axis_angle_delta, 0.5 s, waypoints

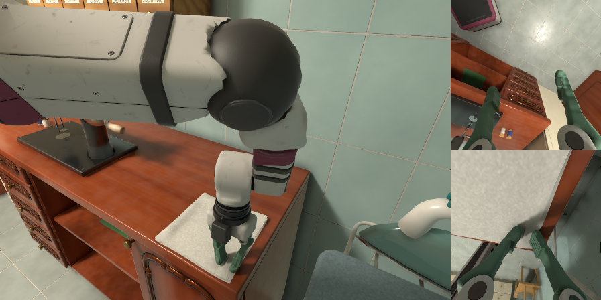R 94 -507 17, -6 5 -100, -71 -71 1, 17. L 532 384 208, 0 0 -100, 0 100 0, 100. Camera -233 -418 465, 85 -20 -49, -23 -97 1

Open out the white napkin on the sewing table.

right position: -0.1 -0.1 -0.1; rotation: -0.16 0.98 -0.10 0.1; gripper: 1.6
left position: 0.0 -0.1 0.0; rotation: 0.95 0.31 -0.02 0.1
